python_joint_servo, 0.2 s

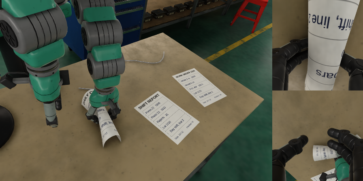R joints 24 20 -15 5 15 32 -144, 776 -226 171, 0 0 -100, -85 53 0, 33, tips 0 -26 146, 12 25 147, -12 25 147. L joints -13 26 -5 3 2 29 95, 785 -63 16, 0 1 -100, -32 -95 -1, 21, tips 0 21 144, 12 -17 146, -12 -18 146. Camera 1099 -372 602, -39 60 -70, 74 66 14
right.servo_j([0.418, 0.349, -0.258, 0.088, 0.255, 0.560, -2.516])
right.gripper.move(0.033)
right.move_thumb(0.000, -0.026, 0.146)
right.move_index(0.012, 0.025, 0.147)
right.move_middle(-0.012, 0.025, 0.147)
left.servo_j([-0.229, 0.462, -0.091, 0.054, 0.027, 0.512, 1.656])
left.gripper.move(0.021)
left.move_thumb(0.000, 0.021, 0.144)
left.move_index(0.012, -0.017, 0.146)
left.move_middle(-0.012, -0.018, 0.146)

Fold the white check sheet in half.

right.move_index(0.012, 0.025, 0.146)
left.servo_j([-0.229, 0.463, -0.092, 0.054, 0.026, 0.511, 1.657])
left.gripper.move(0.014)
left.move_thumb(0.000, 0.017, 0.143)
left.move_index(0.012, -0.013, 0.145)
left.move_middle(-0.012, -0.014, 0.145)
